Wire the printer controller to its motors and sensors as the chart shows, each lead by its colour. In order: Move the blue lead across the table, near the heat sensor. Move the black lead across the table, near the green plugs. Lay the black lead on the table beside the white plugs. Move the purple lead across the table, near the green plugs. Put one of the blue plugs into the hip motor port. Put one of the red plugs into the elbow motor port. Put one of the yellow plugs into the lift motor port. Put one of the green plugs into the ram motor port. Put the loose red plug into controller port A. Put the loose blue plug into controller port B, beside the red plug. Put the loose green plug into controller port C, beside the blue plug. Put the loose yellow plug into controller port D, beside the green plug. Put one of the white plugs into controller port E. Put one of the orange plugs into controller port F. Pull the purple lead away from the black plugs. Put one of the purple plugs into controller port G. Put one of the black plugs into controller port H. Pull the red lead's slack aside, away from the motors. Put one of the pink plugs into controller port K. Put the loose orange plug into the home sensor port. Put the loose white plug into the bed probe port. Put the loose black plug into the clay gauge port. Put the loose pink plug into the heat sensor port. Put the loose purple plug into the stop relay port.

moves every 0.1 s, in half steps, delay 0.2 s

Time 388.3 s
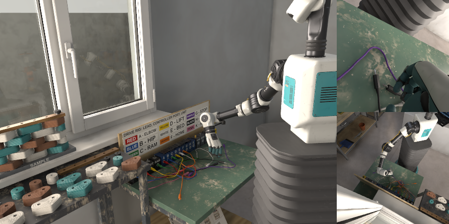C518 R560688612490599508535511407012t517528606i517566608m507544574r490540566l479539559e617606602

hold
hold
hold
hold
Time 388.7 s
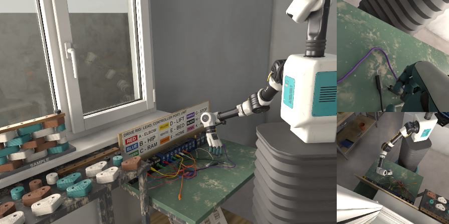C518 R560688612490599508535511407012t517528606i517566608m507544574r490540566l479539559e617606602

hold
R501496491500504500500
R503496482498510499500
R506494470496522495500
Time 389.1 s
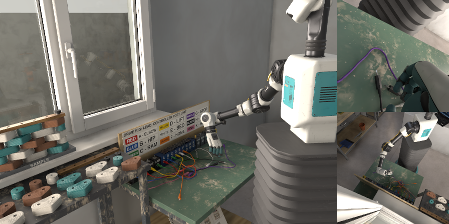C518 R560688612490599508535511407012t517528606i517566608m507544574r490540566l479539559e617606602

R508494457493532493500
R510494444491540489500
R512496438488544489500
R510504444490540490500
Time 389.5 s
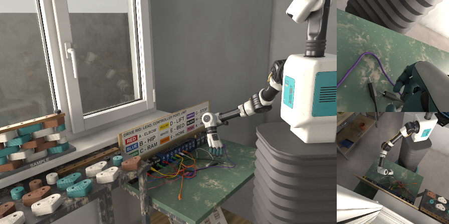C518 R562687606495600506520507402012t517528606i517566608m507544574r490540566l479539559e622607602

R508512457493534493500
R504516473496520495500
R502516490
R500510497498502499500
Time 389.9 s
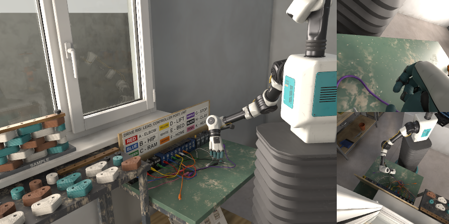C518 R564689595502600501494501400012t517528606i517566608m507544574r490540566l479539559e627608600

hold
hold
hold
R501510498
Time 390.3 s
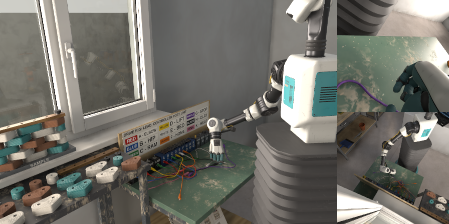C518 R564691595503600499492500400012t517528606i517566608m507544574r490540566l479539559e626610599

R500524500
R500530500
R498526499
R500522497
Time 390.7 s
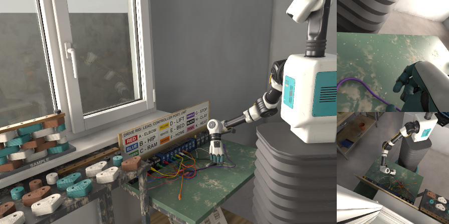C518 R564695595503600499492499400012t517528606i517566608m507544574r490540566l479539559e624612597

R500516497
hold
hold
hold
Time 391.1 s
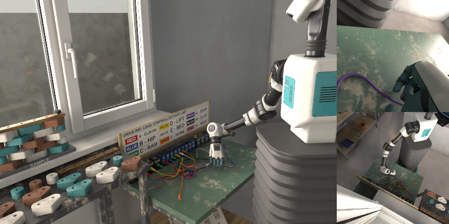C518 R564699595503600500492500400012t518528606i517566608m507544574r490540566l479539559e623614595

R498502499t500505500i501495500
R498504499
Rt499501500i500495500
Rt499497500i500495500
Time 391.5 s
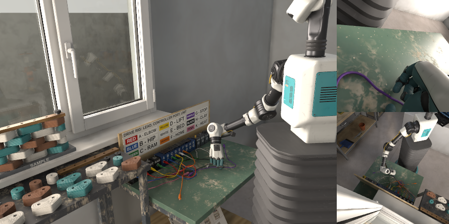C518 R564699595503600500492500400007t518531606i518562607m507544574r490540566l479539559e623614595

hold
Ri501496500
Ri500496501
Ri500496501
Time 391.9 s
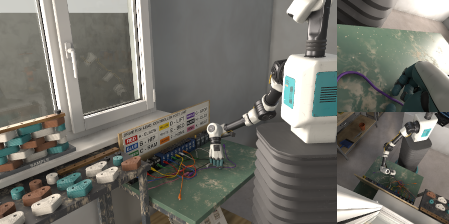C518 R564699595503600499492500400007t517529606i518558607m507544574r490540566l479539559e622614595

Ri500496501
Ri500496500
Rt501504499i501497498
Rt501514494i502489493m500500497r500500498l500500498
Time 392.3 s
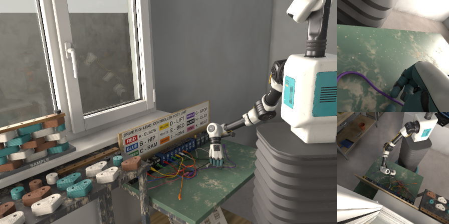C518 R564699595503600499492499400006t517528606i519553607m507544574r490540566l479539559e622614595

Rt503522489i504483487r500500497
Rt503522488i504483487m500500497r500500497l501500497
Rt502519490i503484490m500500497r500500497
Rt503521487i504482487m500500497r500500497l501501498
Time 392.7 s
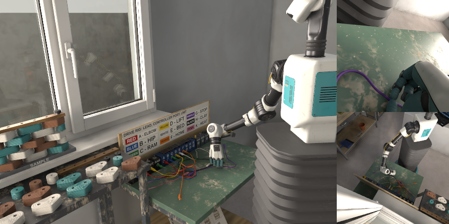C518 R564700595503600499492500400000t518536605i520549605m507544571r490540563l479539557e622614595

Rt503523486i505481485m500500497l500500498
R501498498t503524484i505480483m500500497r500500497l500500498
R501490498m500500497l500500498
R500482497m500500497r500501497l500501498
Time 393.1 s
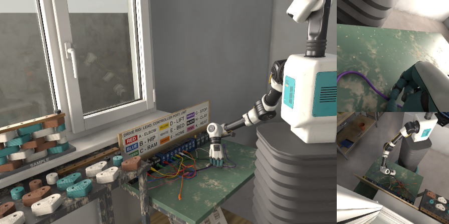C518 R564699595503600499492500400000t518536606i520548607m507544567r490540560l479539554e623614595

R500472497t503525482i505479481m500500497l500501498
R507470497t503523485i505481484r500501498
R528478495t503519489i504485488m500501497r500501498l500501498
R545490495t502515492i503488491
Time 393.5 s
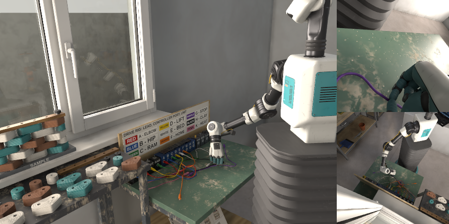C518 R564695595503600500492500400000t518537607i520548607m507544564r490541557l478540552e625612597

R555496492t502514492i503489491r500501499l500501499
R552496492r499502499
R555496492m500500501
R552496492
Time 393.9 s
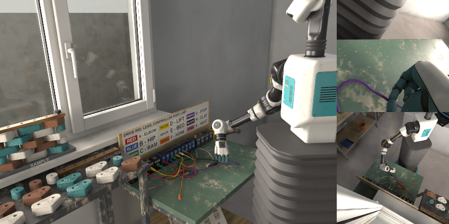C518 R574694594503600500492500400000t517536608i519549608m507545562r490542556l478542550e634607601

R553496493
R552496492
R553496493
R549496495
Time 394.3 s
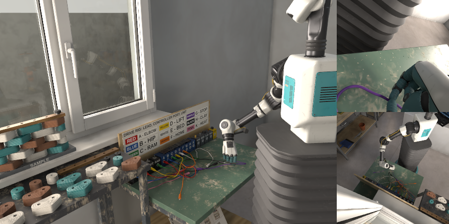C518 R585694593503600500492500400000t517536608i519549608m507545562r490543555l478542550e641600604

R547496506
R543498515
R541498521
R541498521
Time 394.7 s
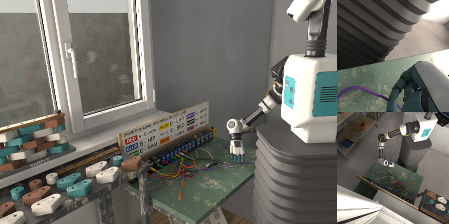C518 R594694594503600499492500400000t517536608i519549608m507545562r490543555l478542550e646594606

R541496521
R540496520
R541498521
R540498520
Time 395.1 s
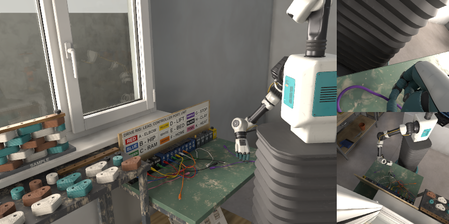C518 R603694598503600499492500400000t517536608i519549608m507545562r490543555l478542550e649589608

R541498521
R540496523
R538496529
R536496535
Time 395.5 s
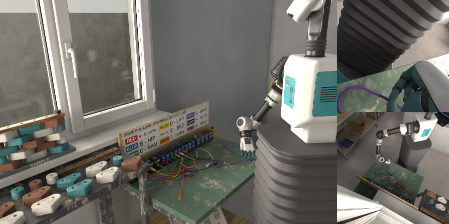C518 R611694603503600499492500400000t517536608i519549608m507545562r490543555l478542550e651585609

R534496538
R536496540
R534496538
R534498538
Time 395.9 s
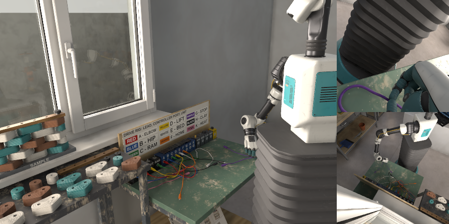C518 R618694611503600499492499400000t517536608i519549608m507545562r490543555l478542550e652583610

R534496538
R534496538
R534496538
R537496538
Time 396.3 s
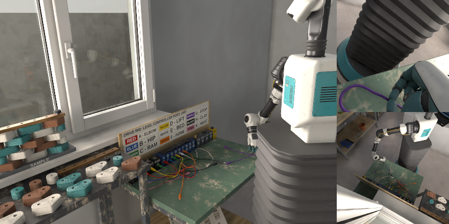C518 R625694619503600499492500400000t517536608i519549608m507545562r490543555l478542550e652584609

R537496538
R530504533
R516522519
R503530502
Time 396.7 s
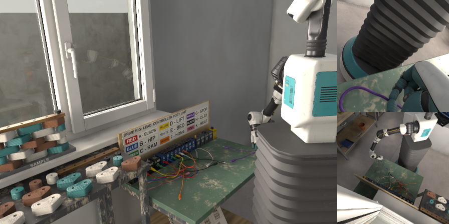C518 R632694627503600499492500400000t517536608i519549608m507545562r490543555l478542550e652588607

R498520496t502515491i503488490
Rt502514492i503488491
Rt502515492
Rt502517490i503485489
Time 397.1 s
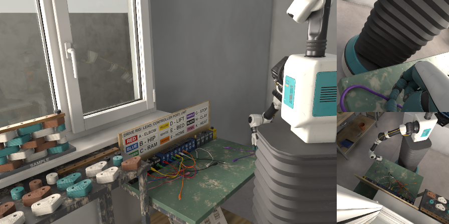C518 R633699628503600499492499400000t517537607i519549608m507545562r490543555l478542550e650595604

Rt503518488i504484487
Rt502514491i503490491m500500502r500499502l500499501
Rt501504496i500503497m500498504r500499504l501498505
Rt500494500i498514500m499499509r501497507
R497494498t500491501i498516500m499499506r500499505l501499507
Rt500489503i498514502
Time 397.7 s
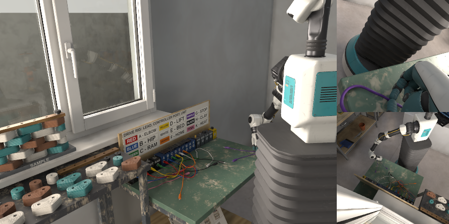C518 R633699628503600499492500400000t518538606i519552606m507544566r490542558l478540553e650595604

Rt500495500i499505501m500500502r500500502l500500504
Rt500499499m500500502r500500502
Ri500499500m500500504r500500502
Rm500500502r500500502
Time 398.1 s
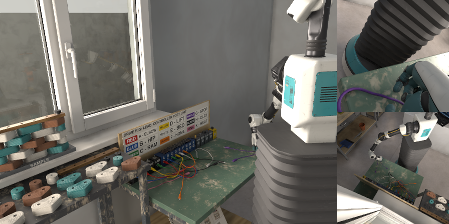C518 R633699628503600499492500400012t518528607i517566608m506543572r490541564l478539559e650594604

Rm500500502
R500494497
R500492497
R500486497
R498480496
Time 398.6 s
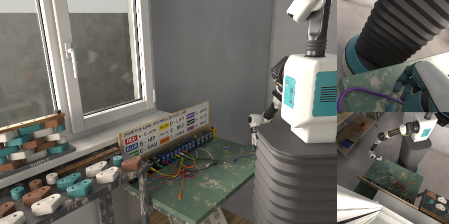C518 R633699628503600499492500400011t518528606i517566608m506543574r490541565l478539560e650594605

R500470497
R498464499
R500462497
R498466496
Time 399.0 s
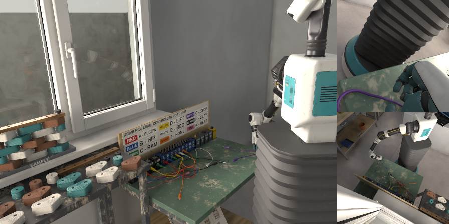C518 R633695628503600500492500400011t518528606i517566608m506543574r490541565l478539560e652588607

R498476496
hold
hold
hold
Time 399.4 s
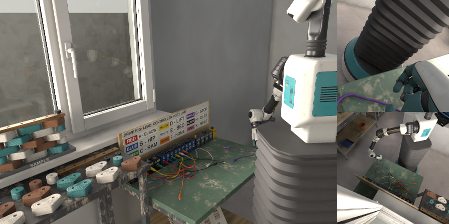C518 R633690628503600500492500400011t518528606i517566608m506543574r490541565l478539560e652582610

hold
hold
R499494494
hold
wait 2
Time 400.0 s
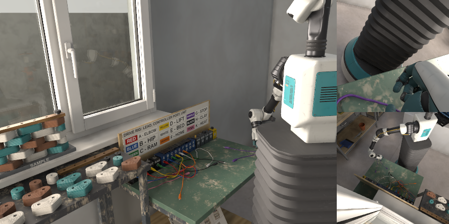C518 R633690627503600499492500400011t518528606i517566608m506543574r490541565l478539560e652582610

R492488501502498501500t499491501i499509500
R483480503502496504500t499490501
R468472504505482506500
R458470507507468507500t500497499
R455476512508452506500t500500499
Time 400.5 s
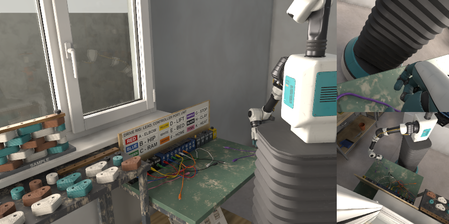C518 R631688628501600500494500400023t517520607i516574608m506543575r490541565l478539560e650577612

R459482517509444504500
R464488516510438502500
R470490518512436501500
R471490517512436501500
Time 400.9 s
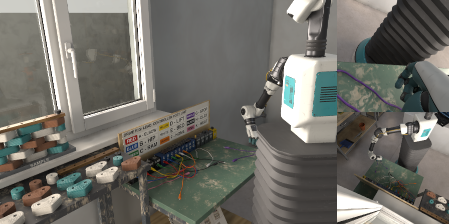C518 R622685632496600506527507404025t517519606i516575608m506543575r490541565l478539560e642572616

R469490517512436501500
R471492514512436501500
R471494517512436501500
R474494516510436500500
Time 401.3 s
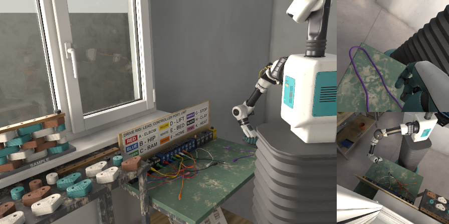C518 R616684636492599511565514426025t517519606i516575608m506543575r490541565l478539560e635570618

R474494516510438500500
R473494518510436500500
R472494519513436499500
R472496519511436498500
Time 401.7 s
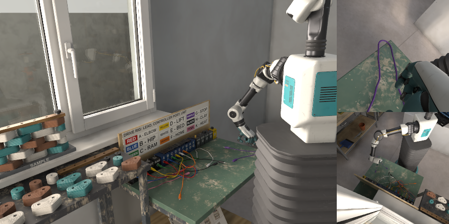C518 R611685639486598513591518462025t517519606i516575608m506543575r490541565l478539560e631569619

R472496519511438498500
R474498521511438498500
R471498521512438496500
R471498521512436496500
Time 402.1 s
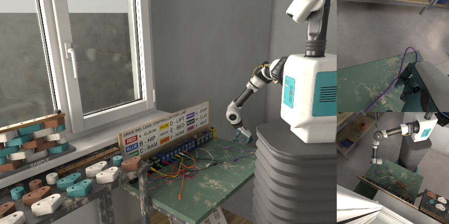C518 R605685644481597513598519506025t517519606i516575608m506543575r490541565l478539560e630569619

R470498518515436496500
R472500519516436494500
R470502518516438494500
R471502517516442494500
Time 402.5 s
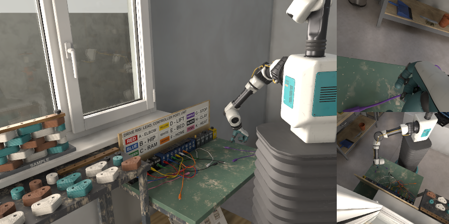C518 R599685648478597512586514549025t517519606i516575608m506543575r490541565l478539560e631571619

R474506513515444496500
R475512512515454496500
R477518508512464496500
R482518505508480499500
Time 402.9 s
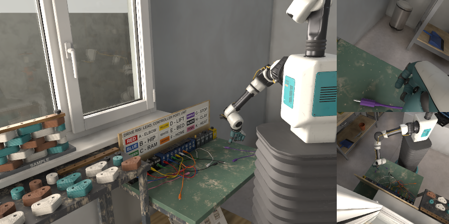C518 R594687652476596512560505580025t517519606i516575608m506543575r490541565l478539560e634575617

R489514502503490500500
R496508499
hold
hold
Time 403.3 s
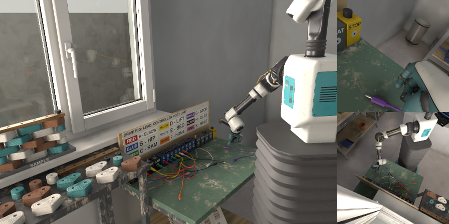C518 R591691653476596513549500587025t517519606i516575608m506543575r490541565l478539560e637582615

hold
R494506501t500504500i501494499
R489516505
R488524504
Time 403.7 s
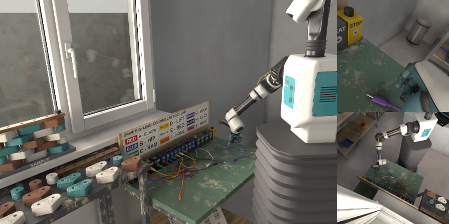C518 R590692654476596513549500587023t517520606i516574608m506543575r490541565l478539560e637583614

R489528505502498501500i500495500
R493524503
R497518500t500502500i500496500
R497510498t501504500i501495500
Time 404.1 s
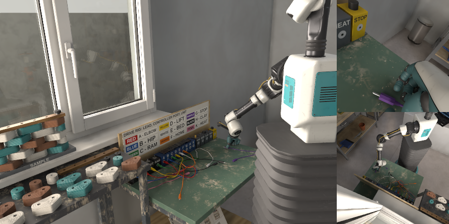C518 R588697655475596513548500588016t517524606i517567607m506543575r490541565l478539560e638591610

hold
R497500498t501504500i501495500
R497498500t500503500i500495500
Rt500503500i500495500
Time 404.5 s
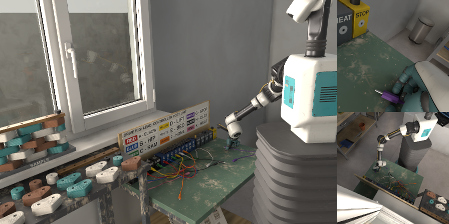C518 R588699655475596513548500588010t518527606i518562608m506543574r490541565l478539560e638593609

R500498500t500504500i500495500
Rt500504500i501495500
Rt500504500i501495500
Rt500504498i501496497m500500499l501500499
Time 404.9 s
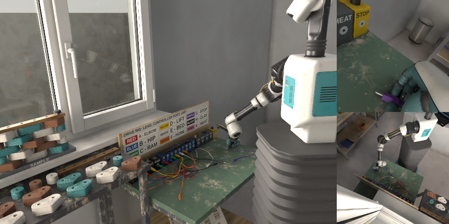C518 R588699655475596513548500588003t518531606i519557608m506543574r490541565l478539560e638593609

Rt501513493i502488492m500500497r500500498l501500498
Rt502520487i504482485r500500497l501500497
R502496497t502515492i503485490m500500497
R505494493t501510495i501489494m500500497r500500497l501500497
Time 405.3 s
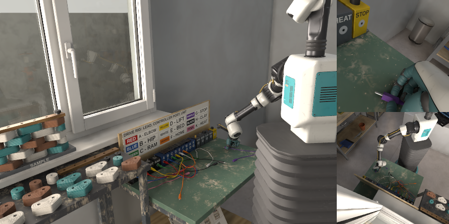C518 R588699655475596513548500588000t518534605i520555607m506543572r490541564l479540558e638594609

R511494491t501507496i502491495m500500497r500500497
R516492487m500500497l500500498
R523492484m500500497r500500497l500500498
R526492484
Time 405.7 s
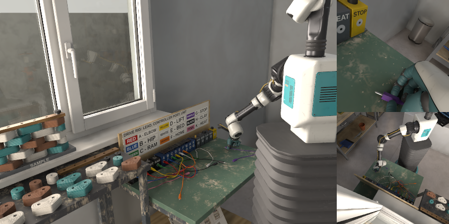C518 R590699654475596513548500588000t518534606i521556608m506543568r490540560l479540555e639592610

R525492486m500500497r500501497l500501498
hold
hold
Rm500501498r499501499l500501498
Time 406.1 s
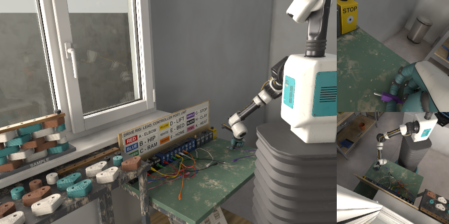C518 R595698651475596514548500588000t518534606i522556608m506543565r490541557l479540553e641588611

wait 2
R500496497m500501499r500502499
R500492497
R498482499
R489470495498502499500
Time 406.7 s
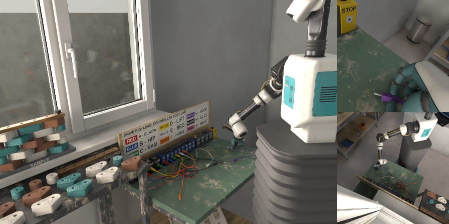C518 R595698651475596513548500588001t518534606i522556608m506545563r490543556l478541551e641588611

R468458483497506500500
R442452467492508504500t502508495i499490494
R417458447486512510500
R404468435480512515500t503510494i500488493
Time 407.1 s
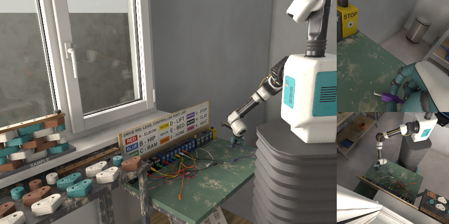C518 R591692649475596513550502586001t518534606i522556608m506545562r490543556l478541551e637582614

R398476426475512519500t502511494
R397480424474512521500t502510494i502489493
R397482424472512522500t501509495i502490494
R398482426472510522500t501511494i503488493
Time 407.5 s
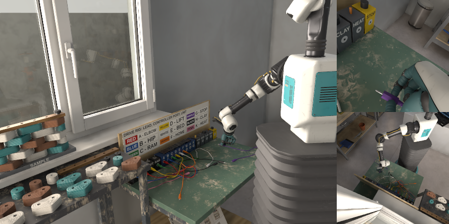C518 R572686636466594502556519580001t520534606i519556607m506545562r490543556l478541551e633585614

R402484431471510524500t501514492i503486491
R405488441472512522500t500511494i502489493l500501500
R417496462479512517500t500510495i502489494
R435500481483510510500t501510494i501488493
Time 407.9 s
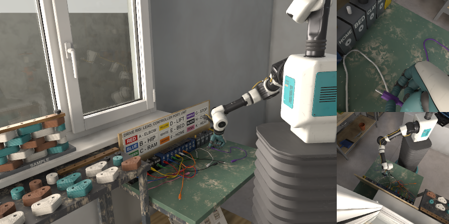C518 R551683622451586487558543570001t520534606i519556607m506545562r490543556l478542551e629595610

R458504497t501508496i497490494
R477502506496502502500t502508495
Rt502508495i500491494
hold
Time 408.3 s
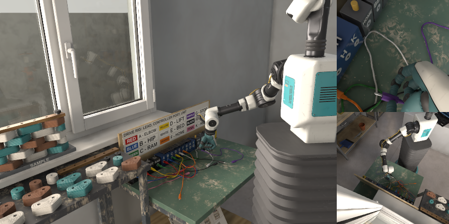C518 R539684619445582482558553562001t518534606i519556607m506545562r490543556l478542551e624602606

R501498498
hold
hold
hold
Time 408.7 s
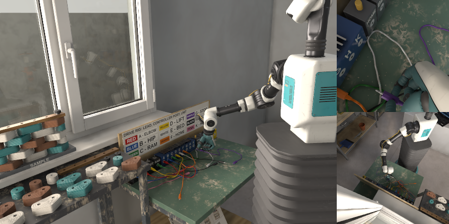C518 R539684619445582482558553562001t519534606i519556607m506545562r490543556l478542551e624602606

hold
hold
hold
R491496506502500501500
